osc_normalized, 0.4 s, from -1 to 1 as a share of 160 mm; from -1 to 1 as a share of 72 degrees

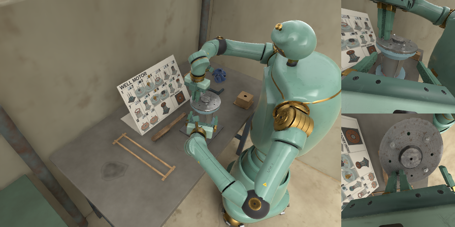R 460 41 236, 0 -1 -100, -93 38 0, 9. L 407 119 199, -3 -99 -14, -100 3 0, 108. Base. Camera 374 871 952, 18 -69 -70, -97 -24 -1

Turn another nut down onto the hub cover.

[0.000, -0.003, 0.002, -0.001, 0.002, 0.013, 0.68, 0.000, 0.000, 0.000, 0.000, 0.000, 0.000, -0.97, 0.000, 0.000, 0.000]
